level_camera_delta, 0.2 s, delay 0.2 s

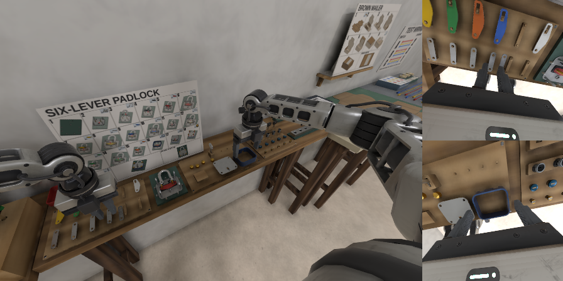R 139 432 460, 0 100 0, 88 0 47, 91. L -294 441 215, 1 100 0, 88 -1 48, 21. Base. Camera 487, 0 64 77, 100 0 0

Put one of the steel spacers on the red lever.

R500500500 L498504499500500500500 B500500500
